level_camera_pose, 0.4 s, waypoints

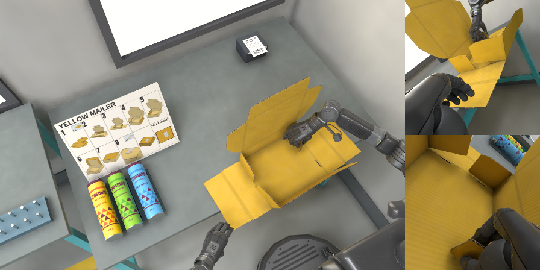R 350 1295 630, 0 100 0, -95 0 -32, 0, tips 17 31 122, 21 44 123, 5 42 123, -12 47 122, -28 88 109. L 36 1287 239, 26 91 32, -37 40 -84, 75, tips 15 -2 124, 21 -92 126, 4 -92 125, -12 -92 122, -27 -91 109. Base. Camera 2112, -3 88 47, 100 4 0
R587824407500600500405500468000t500500500i500500500m500500500r500500500l500500500 L509822310526591532463540416075t500500500i500500500m500500500r500500500l500500500 B500500500

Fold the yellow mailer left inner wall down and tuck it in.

Rt500524491i497484491m500496498 L511836307529576558471565430075l499497499
